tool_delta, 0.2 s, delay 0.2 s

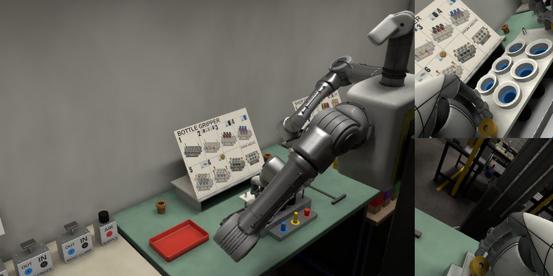R 403 870 1450, 1 100 0, 53 0 -85, 22, tips 15 30 134, 26 69 136, 6 67 134, -11 43 69. L 206 869 1282, -1 100 0, 29 0 -96, 22, tips 15 -31 134, 26 -70 135, 7 -69 135, -11 -43 68. Base. Camera 1016, 0 42 91, 100 1 0

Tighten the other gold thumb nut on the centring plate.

R500499500500499557484t501517495i498490497m500494498r500500495 L501500499501501593484t502482495i499510497m499509497r500499495 B500500500
